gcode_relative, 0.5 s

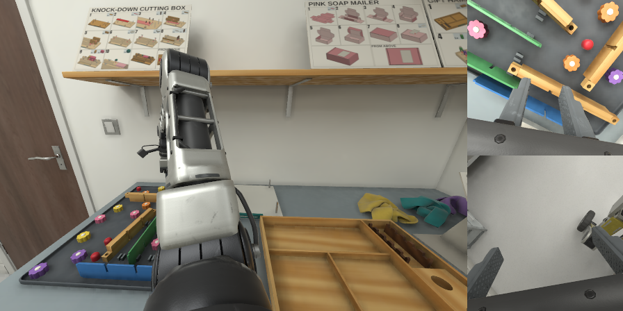R 272 -289 252, -32 -34 -88, -73 68 0, 110. L -93 668 154, -9 0 -100, -9 100 0, 36. Base. Head 80 18. Camera 56 92 447, 17 94 -31, 98 -17 0

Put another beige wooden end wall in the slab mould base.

T2 G91 G1 X-35.3 Y-21.0 Z-8.1 A-0.1 B0.0 C18.5 S36.3
